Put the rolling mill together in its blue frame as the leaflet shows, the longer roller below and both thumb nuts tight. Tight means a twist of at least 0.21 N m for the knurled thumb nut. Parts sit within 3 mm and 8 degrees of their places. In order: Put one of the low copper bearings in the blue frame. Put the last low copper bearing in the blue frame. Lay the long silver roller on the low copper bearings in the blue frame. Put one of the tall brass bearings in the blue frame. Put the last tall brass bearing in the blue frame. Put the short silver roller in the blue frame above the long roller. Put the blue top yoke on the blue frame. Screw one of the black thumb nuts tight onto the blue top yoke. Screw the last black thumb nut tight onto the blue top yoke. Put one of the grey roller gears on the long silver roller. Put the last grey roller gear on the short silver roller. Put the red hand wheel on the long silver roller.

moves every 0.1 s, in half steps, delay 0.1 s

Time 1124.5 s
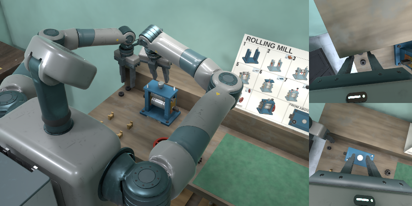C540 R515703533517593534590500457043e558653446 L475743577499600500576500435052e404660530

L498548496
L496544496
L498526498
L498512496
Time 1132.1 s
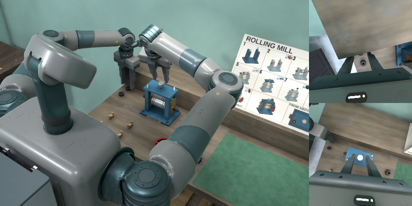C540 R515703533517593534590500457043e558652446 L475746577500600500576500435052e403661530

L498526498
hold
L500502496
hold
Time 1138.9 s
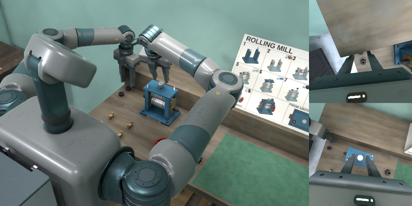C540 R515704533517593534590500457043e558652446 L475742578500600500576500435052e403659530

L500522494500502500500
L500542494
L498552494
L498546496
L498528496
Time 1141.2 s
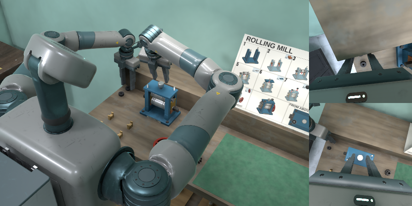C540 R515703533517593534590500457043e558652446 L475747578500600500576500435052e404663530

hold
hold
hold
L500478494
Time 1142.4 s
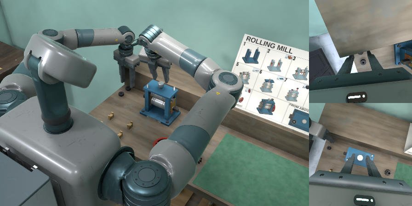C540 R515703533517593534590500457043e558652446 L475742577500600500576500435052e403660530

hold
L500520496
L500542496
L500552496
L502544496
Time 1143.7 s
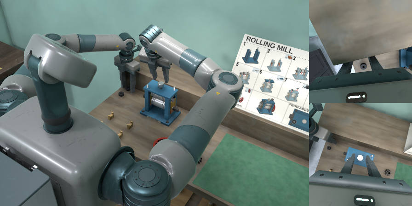C540 R515704533517593534590500457043e558652446 L475751577500600500576500435052e404665530

L500448496
L500468494
L500482496500500500500
hold
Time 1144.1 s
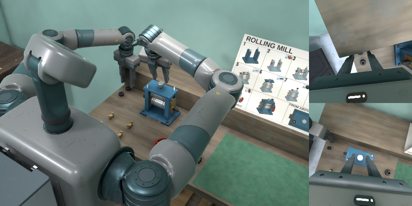C540 R515703533517593534590500457043e558652446 L475742577500600501576500435052e403661530

hold
hold
L498520496
L498540496
L498550496
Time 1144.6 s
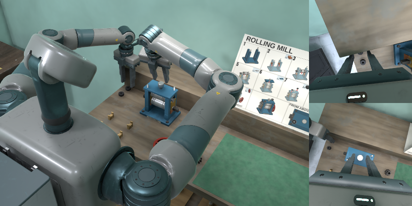C540 R515703533517593534590500457043e558652446 L475742577500600500576500435052e403660530

L500542498
L500526496
L500512496
hold
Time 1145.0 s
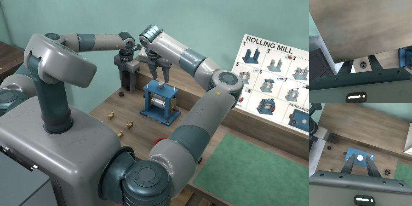C540 R515704533517593534590500457043e558652446 L475750577500600500576500435052e404664530

hold
hold
L500478496
L500458496
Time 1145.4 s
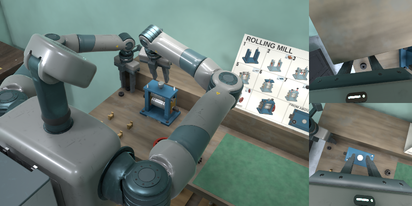C540 R515703533517593534590500457043e558652446 L475751577500600500576500435052e404665530

L502446496
L502452496
L500468496
hold
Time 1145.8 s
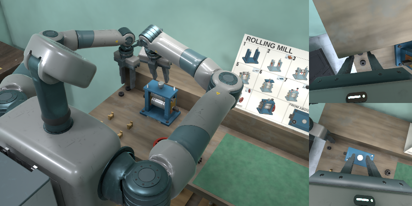C540 R515703533517593534590500457043e558652446 L475743577500600500576500435052e403661530

hold
hold
hold
L498520498
L498540498
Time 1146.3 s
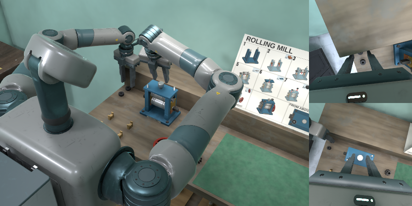C540 R515703533517593534590500457043e558652446 L475742577500600500576500435052e403660530

L496552498
L498544498
L498528498500502500500
L500512498
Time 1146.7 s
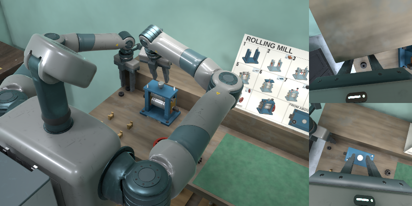C540 R515704533517593534590500457043e558652446 L474750577500600500576500435052e404664530

hold
hold
hold
L500478496e516490499
L498458494
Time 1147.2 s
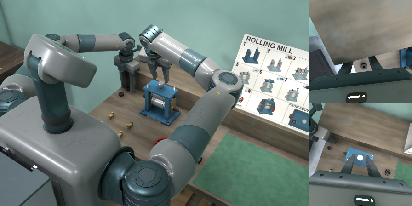C540 R515703533517593534590500457043e558652446 L475751578500600500575500434052e404665530

L500446494
L500452492
L500468494
L500484496
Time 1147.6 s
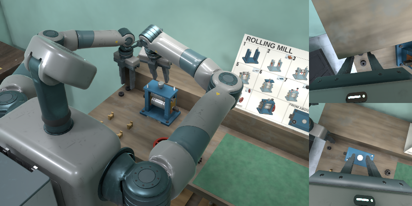C540 R515703533517593534590500457043e558652446 L475744577500600500575500434052e403661530

hold
hold
hold
L500518498500498500500
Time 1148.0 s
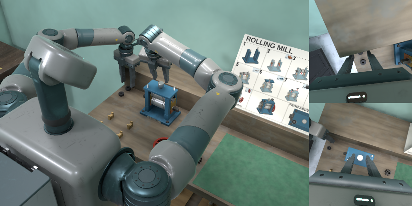C540 R515703533517593534590500457043e558653446 L475742577500600500575500434052e403660530

L500538498
L500550498
L500546496
L500528496
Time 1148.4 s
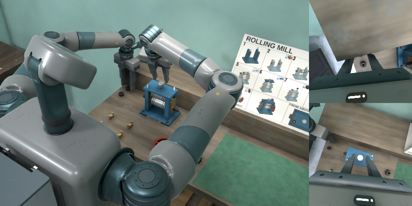C540 R515704533517593534590500457043e558653446 L475748577500600499576500435052e404662530

L500514496
hold
hold
hold
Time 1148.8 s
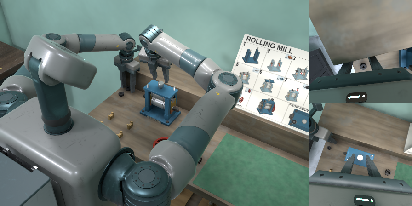C540 R515703533517593534590500457043e558653446 L475751577500600500576500435052e404664530

L500478498
L500458498
L500446498
L500450496
L500466496
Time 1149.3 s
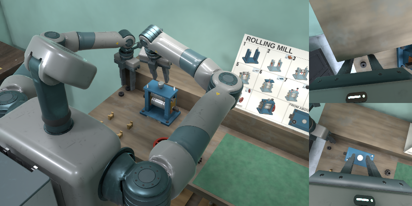C540 R515703533517593534590500457043e558653446 L475746578500600500576500435052e404662530

hold
L498494496
hold
hold
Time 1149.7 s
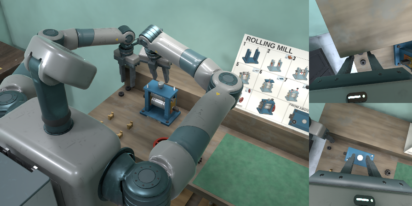C540 R515703533517593534590500457043e558653446 L475742578500600500576500435052e403660530

L498520494
L498542494500502500500
L498552494
L498546496
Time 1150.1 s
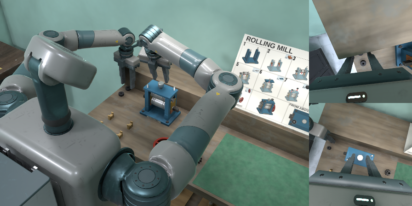C540 R515703533517593534590500457043e558653446 L475746577500600500576500435052e403661530

L498528498
hold
hold
L500498496
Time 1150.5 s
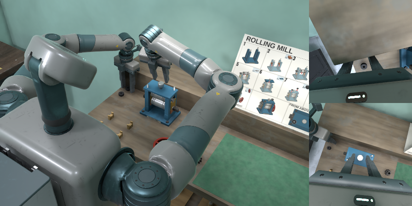C540 R515703533517593534590500457043e558653446 L474751577500600499575500434052e404665530

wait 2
L498478496
L498458496
L500446496
L502450494
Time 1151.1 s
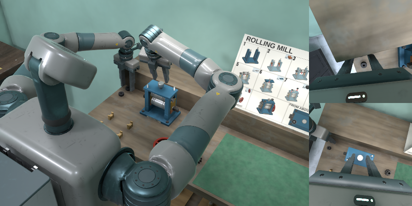C540 R515704533517593534590500457043e558653446 L474748577500600500576500434052e403663530

L502466494
L502482496
hold
hold
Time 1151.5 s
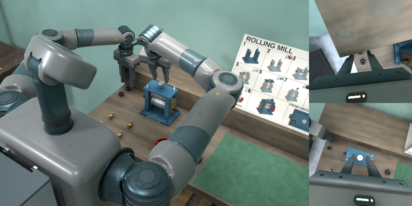C540 R515703533517593534590500457043e558653446 L475742577500600500575500434052e403660530

hold
L500520496
L500542498502498500500
L500554498
L500546498
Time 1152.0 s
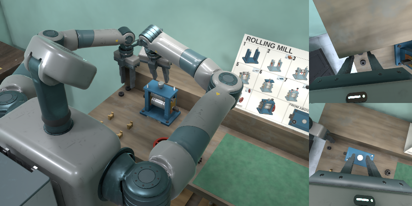C540 R515703533517593534590500457043e558653446 L475745577500600500576500435052e403662530

L500528496
hold
hold
hold
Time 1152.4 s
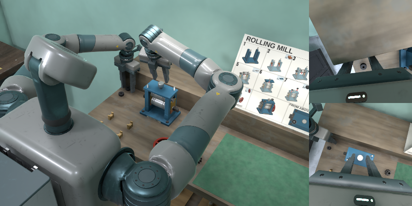C540 R515704533517593534590500457043e558653446 L475751577500600500576500435052e404665530

L500478498
L500458498
L500446498
L498450496
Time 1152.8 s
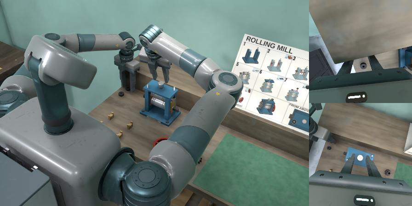C540 R515704533517593534590500457043e558653446 L475748578500600500576500435052e404664530

L498466496
hold
hold
hold
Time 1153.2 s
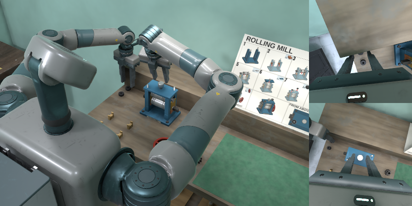C540 R515703533517593534590500457043e558653446 L475742578500600501576500435052e403661530

L498520498
L496538496498502502500e532524497
L496550496e530528495
L500544496
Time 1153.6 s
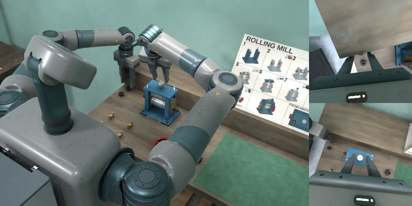C540 R515703533517593534590500457043e558653446 L474745578500600500576500435052e403662530

L500528496502500500500
hold
hold
L498500496
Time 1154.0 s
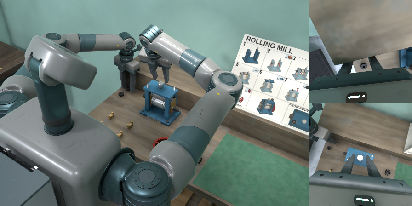C540 R515704533517593534590500457043e558653446 L475751578499600500576500434052e404664530

hold
hold
L498478496
L498458496
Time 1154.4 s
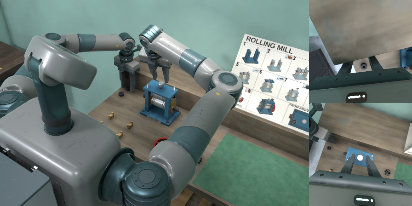C540 R515703533517593534590500457043e558653446 L474751578500600500576500435052e404664530

L500448498
L502452496
L502468496
hold
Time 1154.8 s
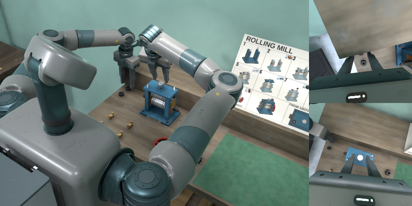C540 R515703533517593534590500457043e558653446 L474743578500600500576500435052e403661530

hold
hold
hold
L502518496
L504538496
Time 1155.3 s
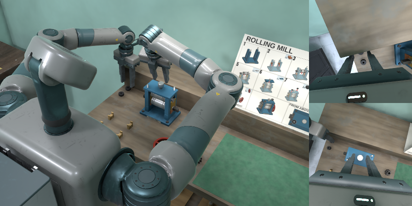C540 R515703533517593534590500457043e558653446 L475742578500600500576500435052e403660530

L502548496
L502544496
L500526496
hold
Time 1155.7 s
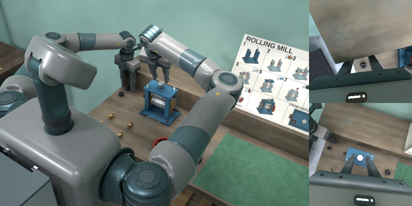C540 R515704533517593534590500457043e558653446 L475750578499600500576500435052e405663530

L498502496
L498500496
hold
hold
L500478496
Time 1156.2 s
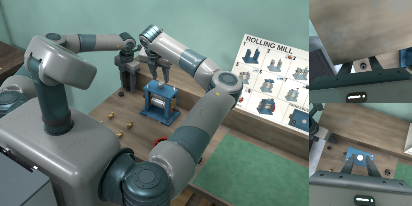C540 R515703533517593534590500457043e558653446 L475751577500600500576500435052e405664530

L498458496
L498448496
L498452494
L500468494498500500500
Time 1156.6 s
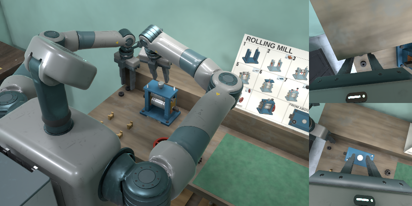C540 R515703533517593534590500457043e558653446 L475745577500600500576500435052e404662530

hold
hold
hold
hold
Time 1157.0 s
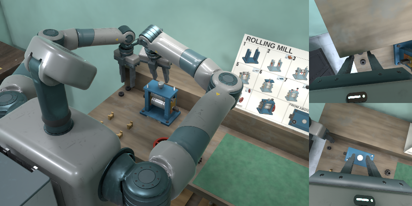C540 R515704533517593534590500457043e558653446 L475742577500600499576500435052e403660530

L498520498502500500500
L500540498
L498550498
L500544498
L498528498
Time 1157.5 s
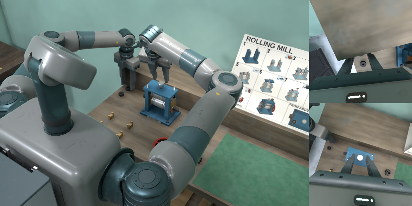C540 R515703533517593534590500457043e558653446 L475746577500600500576500435052e404663530

hold
hold
hold
hold
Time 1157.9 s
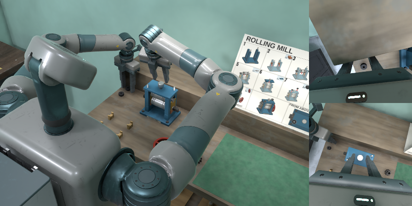C540 R515703533517593534590500457043e558653446 L475751578500600500576500435052e404665530

L500478496
L500458496
L500448496
L500452494
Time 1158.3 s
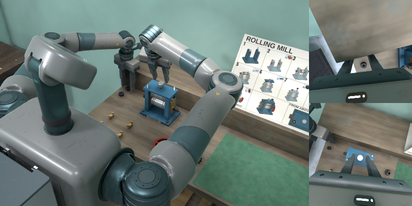C540 R515704533517593534590500457043e558653446 L475747578500600500576500435052e404663530

L500468494
hold
hold
hold
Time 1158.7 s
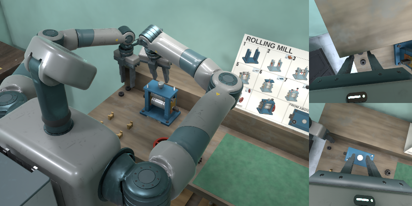C540 R515703533517593534590500457043e558653446 L475742577500600500576500435052e403660530

L498518496
L498538496
L498550496
L498544498
L500528496
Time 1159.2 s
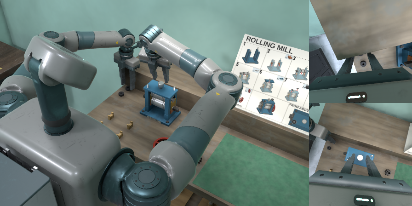C540 R515703533517593534590500457043e558653446 L475746577500600500576500435052e404663530

hold
hold
hold
hold
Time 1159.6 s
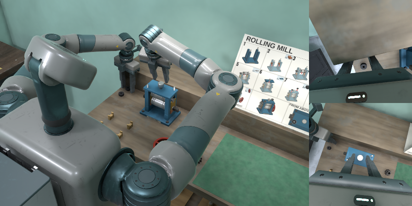C540 R515703533517593534590500457043e558653446 L475751577500600500576500435052e404665530

L500478498
L500460498
L500446498
L498450498
L498466498
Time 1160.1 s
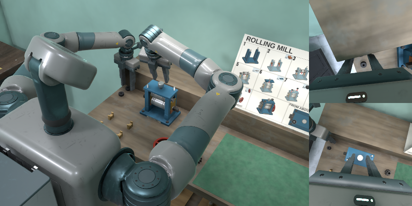C540 R515703533517593534590500457043e558653446 L475746578500600500576500435052e403663530

hold
L498494496500498500500
hold
hold
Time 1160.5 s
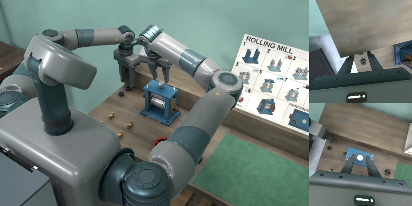C540 R515703533517593534590500457043e558653446 L475742578500600500576500435052e403661530

hold
L500520496
L502540494e528524497
L502550494e526528495
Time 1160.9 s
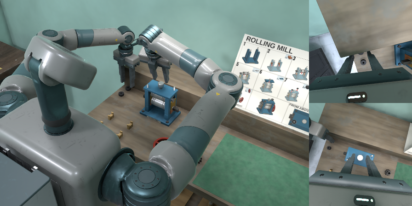C540 R515703533517593534590500457043e558653446 L474743578500600500576500435052e403661530

L502542494
L500526496
hold
hold
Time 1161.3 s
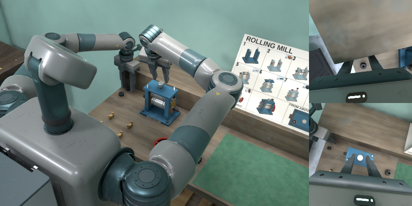C540 R515704533517593534590500457043e558653446 L475750577500600500576500435052e404664530

hold
hold
L500478496
L500458496
L500448498
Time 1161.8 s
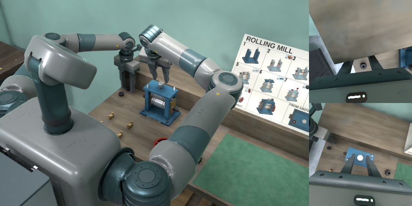C540 R515704533517593534590500457043e558653446 L475749577500600500576500435052e404664530

L500452496500502500500
L500468498
hold
hold
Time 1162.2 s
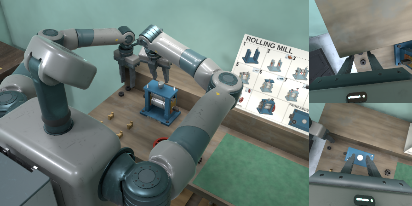C540 R515703533517593534590500457043e558653446 L475742577500600500576500435052e403660530

hold
L500498496
hold
L500510496
L500532496
L500546496
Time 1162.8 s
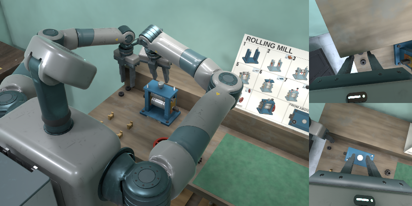C540 R515703533517593534590500457043e558653446 L475742578500600500576500435052e403660530

L498548494
L498534496
L498518496
hold
